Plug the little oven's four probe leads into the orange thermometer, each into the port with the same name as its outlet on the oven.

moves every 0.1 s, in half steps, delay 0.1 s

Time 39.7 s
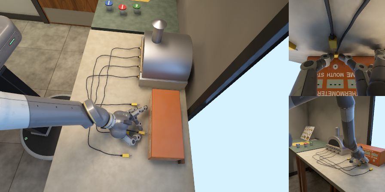C563 R509679293566575494510498599011t500480675i530615665m500514677r470614666e410548272

R501492499
R500490500
R499488499i500497502m500495498
R499488499t500502500m500497499
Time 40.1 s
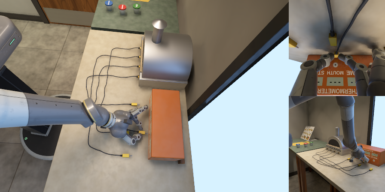C563 R509677293566575494510499599011t500480675i530610668m500514677r470614666e410546273

R500488497r500501499e494494500
R501488499i500500499
R500490500t500503499i500501499m500496499
R500492503r500499501
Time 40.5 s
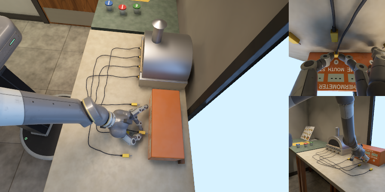C563 R509674292566575493511499599011t500480676i530608669m500514678r470615665e409544273

R500494503
R500496500
R500498500r500502498
hold
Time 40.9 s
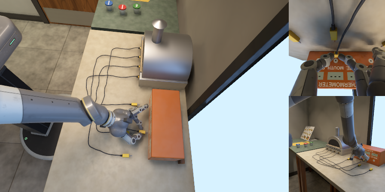C563 R509673293566575494511499599011t500480676i530610668m500514678r470614666e408543274

hold
R493498498500498500500
R485496498501496499500
R482496498501496499500
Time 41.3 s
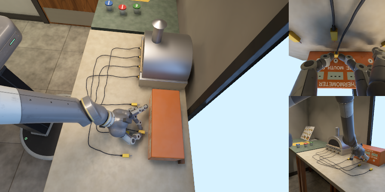C563 R508673293566575494510499600011t500480676i530610668m500514678r470612668e408543274

R479498498503496500500
R479500498503494500500
R478500496501494499500
R476500497504494499500
